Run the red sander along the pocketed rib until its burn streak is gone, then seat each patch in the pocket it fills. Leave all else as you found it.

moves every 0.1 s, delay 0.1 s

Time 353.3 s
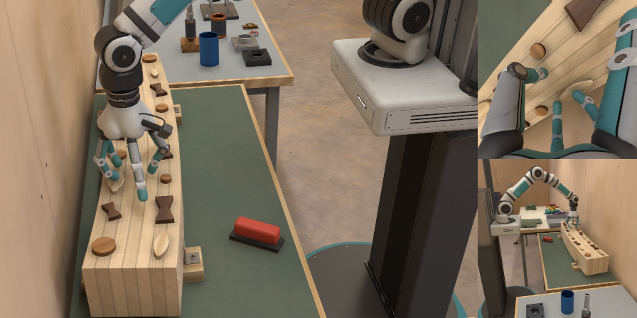C534 R447663486500600500400500498059t500462646i613463629m521530646r478531646l387463629e526546524

R514488503
R528489504
R542487505
R551485506
R555485507
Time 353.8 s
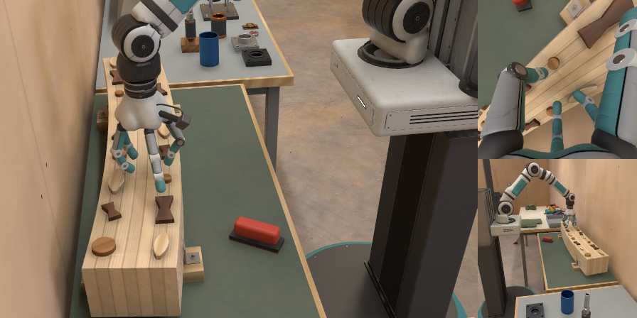C534 R461658488500600500400500498060t500462646i613463629m522531647r478531646l387463629e538535527

R555485507
R555486507
R555488506
R553491505
R548494503
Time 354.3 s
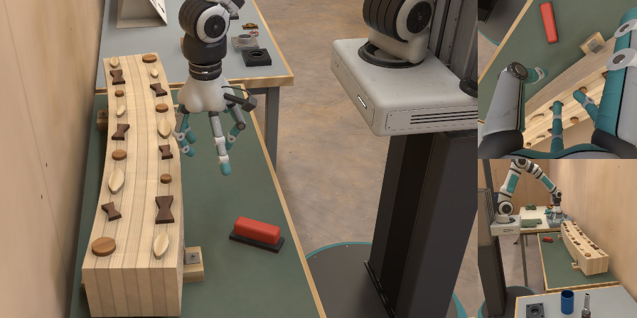C534 R490651491499600500400499498060t500462646i613463629m522531647r478531646l387463629e559523534

R536497502
R522498502
R510499502
hold
hold
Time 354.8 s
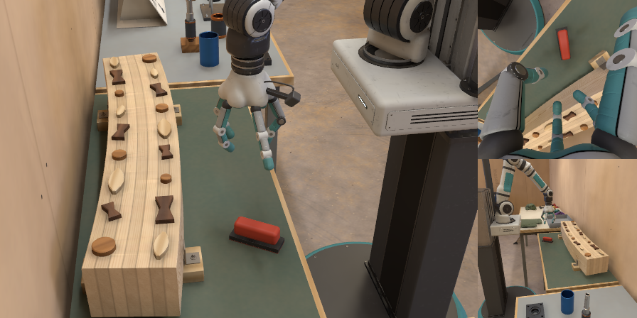C534 R504650492500600500400500498060t500462646i613463629m522531647r478531646l387463629e566520537

hold
hold
R501499501
hold
hold
